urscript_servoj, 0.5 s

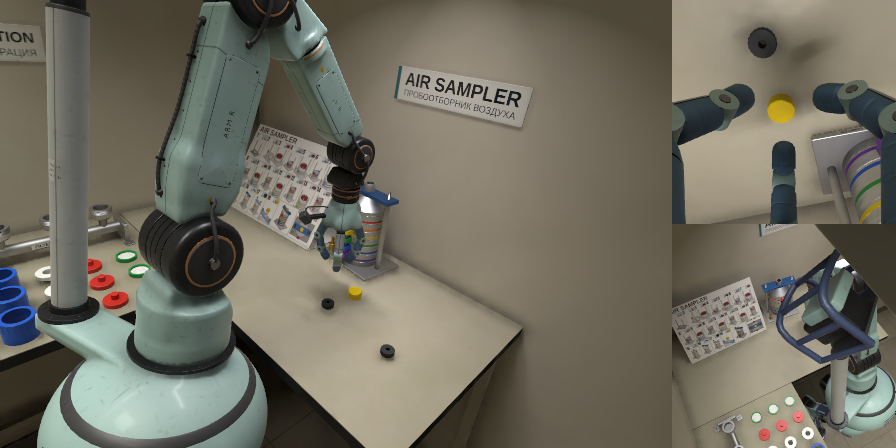R joints 18 2 132 6 36 -45, 298 -101 117, 0 0 -100, 92 39 1, 45, tips 0 -31 146, 27 15 146, -27 15 147. Torso joints 202. Base. Camera -434 -408 586, 82 36 -43, 44 -89 10
servoj([0.3180, 0.0352, 2.3001, 0.1035, 0.6334, -0.7939])
rq_move(174)
set_thumb([0.000, -0.031, 0.146])
set_index([0.027, 0.015, 0.146])
set_middle([-0.027, 0.015, 0.147])
set_torso([0.202])
set_base([0.000, 0.000, 0.0000])

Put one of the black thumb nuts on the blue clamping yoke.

servoj([0.3426, 0.1437, 2.4412, 0.1687, 0.3889, -1.0273])
set_thumb([0.000, -0.030, 0.147])
set_middle([-0.027, 0.016, 0.146])
